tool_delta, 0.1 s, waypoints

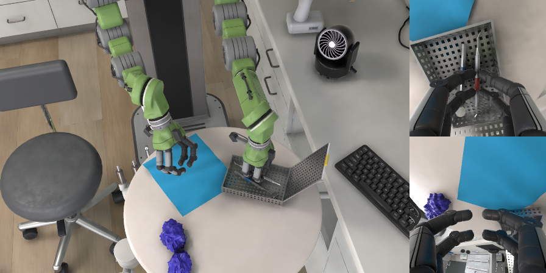R -122 1246 831, 31 86 -41, 60 16 79, 13, tips 18 -15 130, 18 14 131, -18 14 131, -18 -14 131. L 91 1318 863, 0 100 0, 54 0 84, 4, tips 18 9 146, 18 -11 146, -18 -10 146, -18 10 146. Camera 1345, -4 80 60, 100 5 0

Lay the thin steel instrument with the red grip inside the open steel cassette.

R501500499499500501501t500500501i500499500m500500500r500500500 L500500508500500501496t500491496i500514494m500513494r500489495
